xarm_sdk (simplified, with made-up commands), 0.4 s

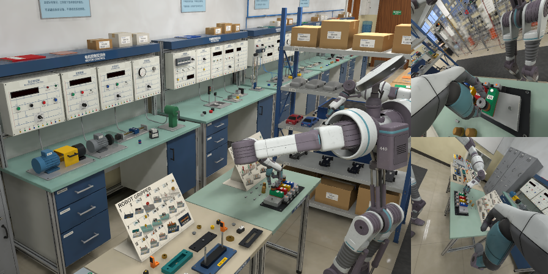R 598 -401 383, 0 0 -100, 17 99 0, 22, tips 24 29 133, 25 88 135, 9 54 92. L 493 209 113, 0 -1 -100, 35 94 -1, 4, tips 6 -40 153, 39 -75 154, 9 -54 87. Base. Camera -1105 1653 1169, 81 -49 -34, -52 -86 0
right.set_servo_cartesian([597.7, -400.9, 383.5, 179.8, 0.1, 170.2])
right.set_gripper_position(154)
right.move_thumb(24.5, 29.1, 132.9)
right.move_index(25.1, 87.6, 134.6)
right.move_middle(8.7, 54.5, 92.5)
left.set_servo_cartesian([492.6, 208.8, 112.9, -179.6, 0.1, 159.4])
left.set_gripper_position(32)
left.move_thumb(5.7, -40.0, 153.3)
left.move_index(38.6, -75.4, 154.5)
left.move_middle(9.0, -54.3, 87.2)
base.move(0.0, 0.0, 0.0)

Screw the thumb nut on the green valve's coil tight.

right.set_servo_cartesian([597.6, -400.8, 383.7, 179.8, 0.1, 170.2])
right.set_gripper_position(157)
right.move_thumb(24.5, 29.0, 132.8)
right.move_index(25.0, 87.6, 134.5)
right.move_middle(8.7, 53.8, 92.2)
left.set_servo_cartesian([492.3, 208.9, 113.0, -179.6, 0.1, 159.3])
left.move_thumb(21.8, -42.1, 151.9)
left.move_index(24.4, -72.4, 153.3)
left.move_middle(9.0, -54.3, 86.9)
